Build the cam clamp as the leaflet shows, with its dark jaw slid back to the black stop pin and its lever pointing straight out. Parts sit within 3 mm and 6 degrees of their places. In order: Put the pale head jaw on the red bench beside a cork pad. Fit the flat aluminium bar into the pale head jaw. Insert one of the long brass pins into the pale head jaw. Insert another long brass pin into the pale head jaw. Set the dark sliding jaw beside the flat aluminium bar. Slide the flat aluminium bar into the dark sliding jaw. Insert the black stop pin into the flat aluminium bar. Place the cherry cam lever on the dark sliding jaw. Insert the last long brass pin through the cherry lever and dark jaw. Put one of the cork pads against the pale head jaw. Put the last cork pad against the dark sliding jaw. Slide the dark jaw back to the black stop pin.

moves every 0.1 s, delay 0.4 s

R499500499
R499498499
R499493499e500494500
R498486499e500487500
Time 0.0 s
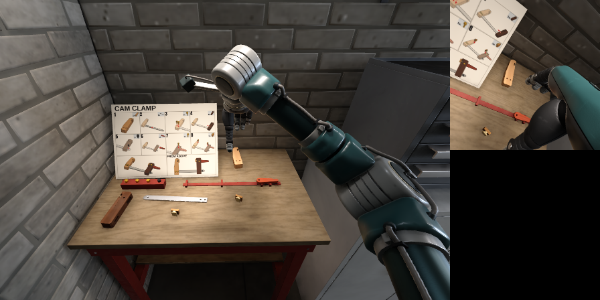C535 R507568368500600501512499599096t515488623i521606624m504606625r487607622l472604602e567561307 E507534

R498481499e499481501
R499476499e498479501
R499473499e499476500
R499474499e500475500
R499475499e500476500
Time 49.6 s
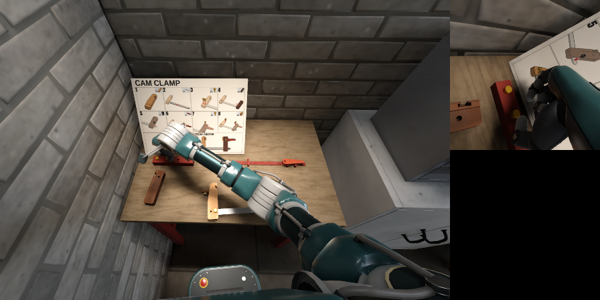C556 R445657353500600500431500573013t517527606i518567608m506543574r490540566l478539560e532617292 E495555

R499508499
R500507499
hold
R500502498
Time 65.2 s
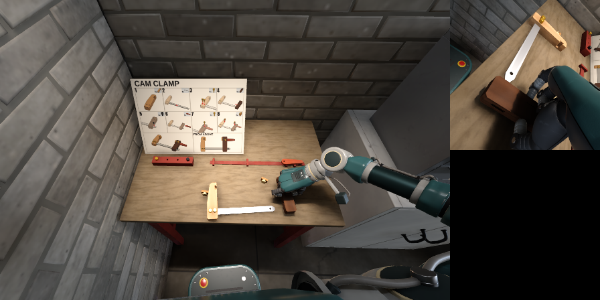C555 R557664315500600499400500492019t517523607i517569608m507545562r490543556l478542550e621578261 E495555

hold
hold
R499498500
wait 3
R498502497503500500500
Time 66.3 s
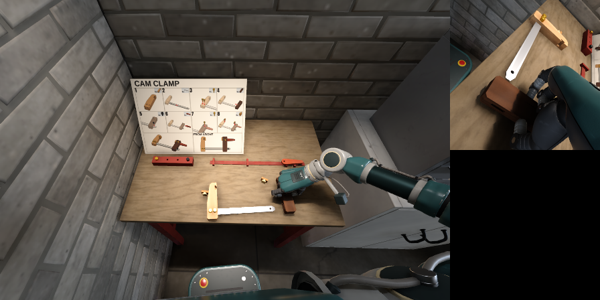C555 R557665315501600499400500492019t517523607i517569608m507545562r490543556l478542550e620579262 E495555

R499502499
hold
hold
Rt500506498i501493497
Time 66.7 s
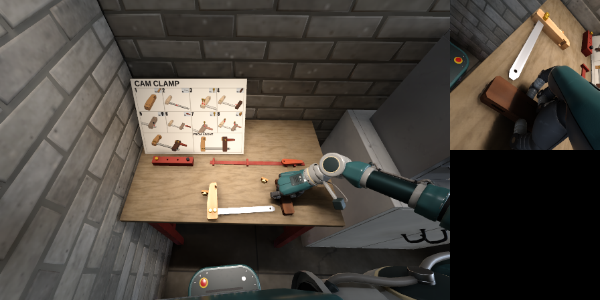C555 R556667314500600503400500492019t517523607i517569608m507545562r490543556l478542550e621579261 E495555

Rt500500501i500499500
Rt500499500i500501500
Rt500498500i500502500
Rt500497500i500502500
Rt500497500i500503500
Rt499494501i499507500m500499504r500498503l500498503
Rt499496500m500498507r500499503l500499503
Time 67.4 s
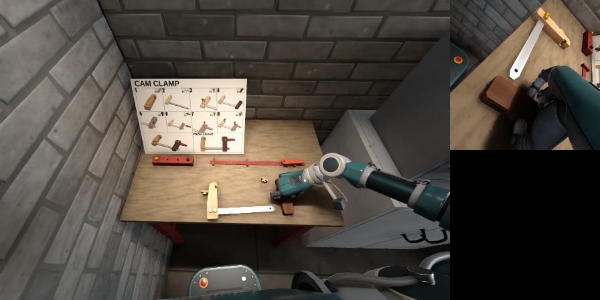C555 R556667315500600503400500492021t517522607i517570608m507545562r490543556l478542550e621579261 E495555

Rm500499508r500498506l501498506
Rt499500499m500500506r500499503l501499503
R499497499m500500505
R499491499r500500502l500500502
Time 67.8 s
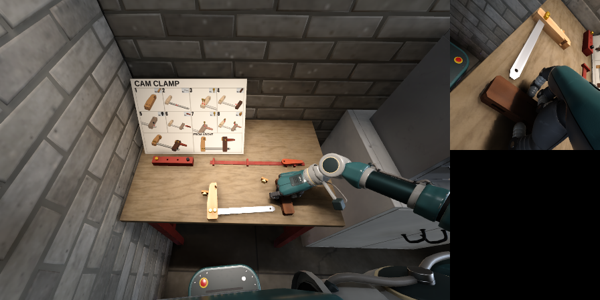C555 R556668314500600503400500492029t517517608i517576608m507544565r490542557l478541552e620579261 E495555

R499486499
R499485499r500500502
R497485498500499500500r500500502l500500502
R493484497500498500500r500500502
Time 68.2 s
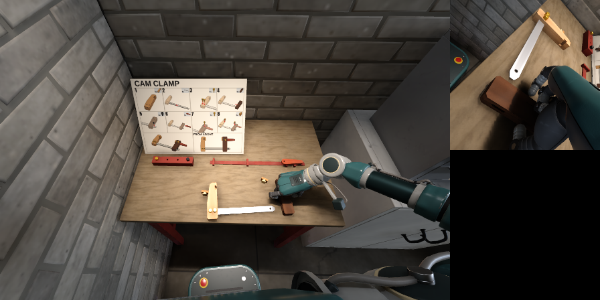C555 R556667314500600503400500492030t516516607i516578608m507543573r490541561l478540556e621579261 E495555

R486486495500491500500l501500501
R479490492500480499500r500499501
R474494490500470499500r500499501
R474497490500466499500
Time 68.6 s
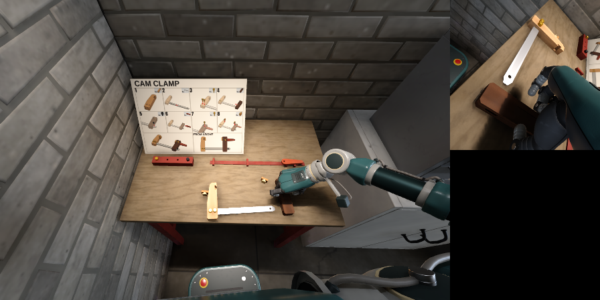C555 R556661314499600503400500491030t516516607i516578608m507543574r490541564l478540559e622576260 E495555

R476499491500466499500e482520527
R478500491500466499500
R479499492499466499500
R478499491499466499500
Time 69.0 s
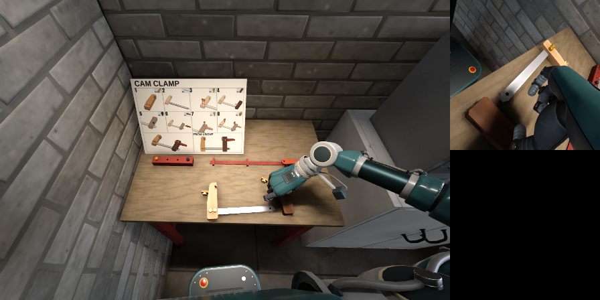C555 R547657311499600503408501461030t516516607i516578608m507543574r490540566l479540559e619580264 E495555

R478499491499466499500
R477500491499466499500
R477500491499467499500
R477501491499469499500
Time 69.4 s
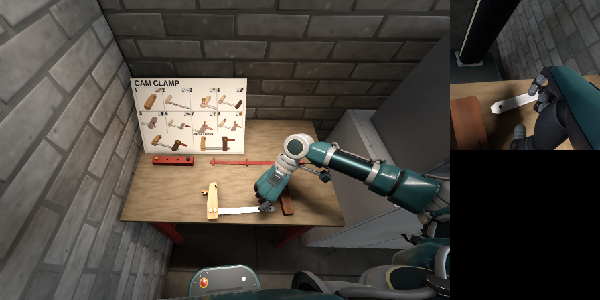C555 R538657308499600503438501422030t516516607i516578608m507543574r490540566l479540559e611588276 E495555

R480504492499474499500
R485507494500481499500
R492507496500488500500
R497503498500495500500
